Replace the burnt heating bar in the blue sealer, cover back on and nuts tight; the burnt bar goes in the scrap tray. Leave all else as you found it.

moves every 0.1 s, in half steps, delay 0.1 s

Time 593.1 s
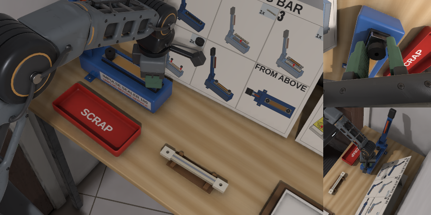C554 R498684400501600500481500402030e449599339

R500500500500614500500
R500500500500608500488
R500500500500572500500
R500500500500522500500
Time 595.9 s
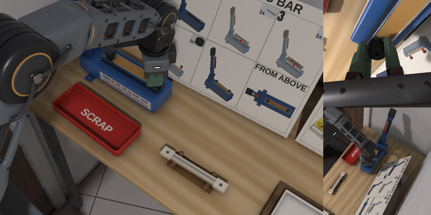C554 R497684400499600500479500598023e449599339

hold
hold
R502498499500500500514
R502498499500506500507
R502498499500544500500
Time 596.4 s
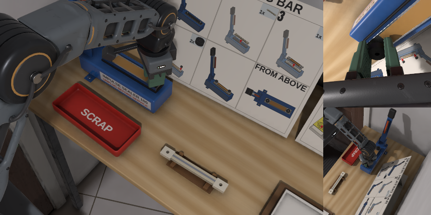C554 R497684400500600500468500595023e449599339

R502498499500588500500
R502500499500612500500
R502500500500616500500
R500500500500616500500
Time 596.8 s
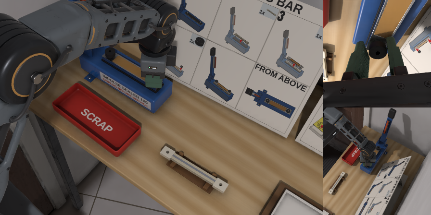C554 R498683399500600500519500598030e449599339

R500500500500616500500
R500500500500614500500
R500500502500614500500
R500500500500614500500
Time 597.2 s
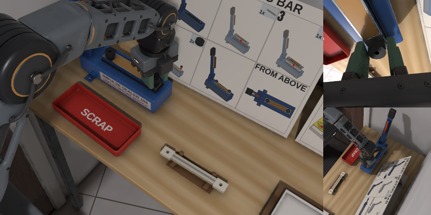C554 R498684399500600500586500551030e449599339

R500500500501614502500
R500500500501614502500
R500500500500616500500
R500500500500616500500
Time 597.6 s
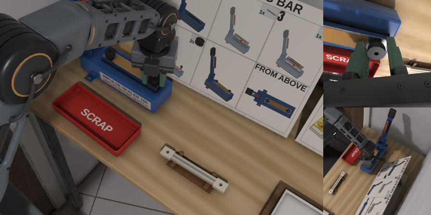C554 R498684400500600500596500471030e449599339

R500500500500614500500
R500500500500614500500
R500500500500614500500
R500500500502616500500
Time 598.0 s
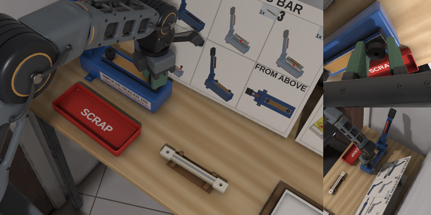C554 R498684400500600500542500409030e449599339

R500500500502616500500
R500500500501614502500
R500500500500614502500
R500500498500614500500
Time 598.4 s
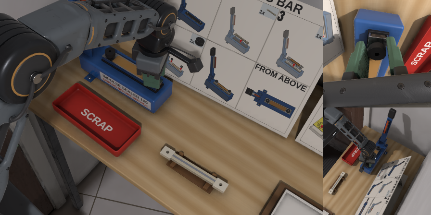C554 R498684400500600500461500408030e449599339

R500500500500608500488
R500500500500570500500
R500500500500522500500
R500500500500460500500
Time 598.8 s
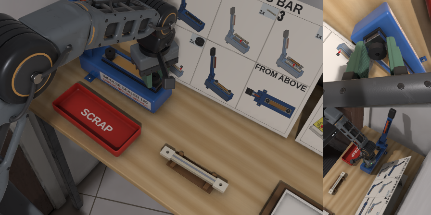C554 R498684400500600500410500456027e449599339

R500500500500412500500
R500500500500390500500
R500500500500384500500
R500500500500384500500
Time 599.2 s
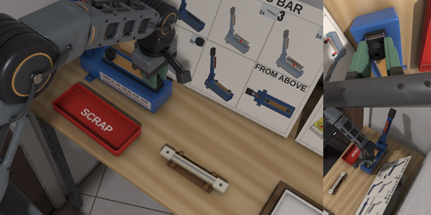C554 R498684400500600500442500418024e449599339

R500500500500386500500
R500500500500386498500
R500500498500384498500
R500500498500384500500
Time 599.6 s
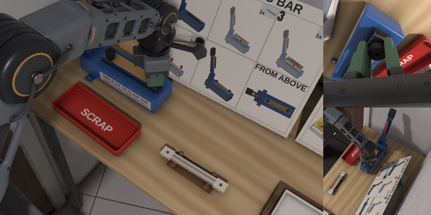C554 R498684400500600500522500402024e449599339

R500500498500386500500
R500500498498386500500
R500500498498384500500
R500500498500384498500
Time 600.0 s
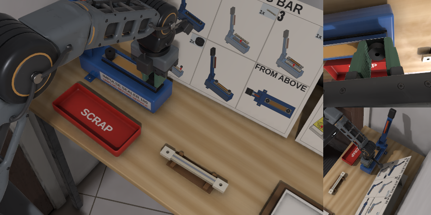C554 R498684400500600500587500451024e449599339

R501500496500386498500
R501500496499386498500
R501500496499386498500
R503500497499384498500
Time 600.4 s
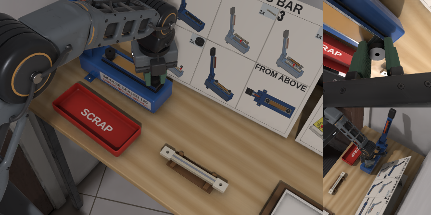C554 R497684400500600501595500532024e449599339

R503500497499384498500
R503500497499386498500
R502500499500386498500
R502500499500384500500
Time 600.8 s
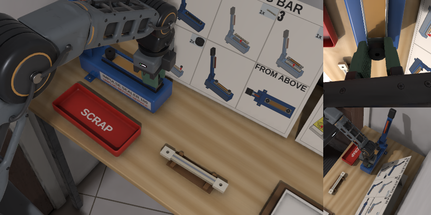C554 R497684400500600500539500592024e449599339

R502498499500392500500
R502498499500432498500
R502500499500474498500
hold
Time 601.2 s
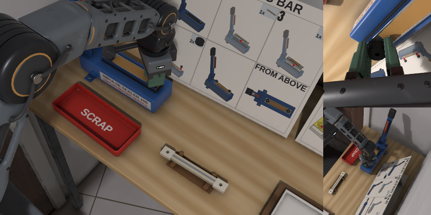C554 R497683400499600500470500595024e449599339

hold
R502494499
R502490499
hold
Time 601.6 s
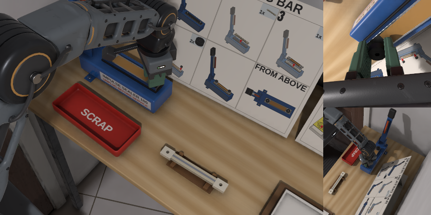C554 R497683400500600500468500595024e449599339

R502496500
hold
hold
R500490500
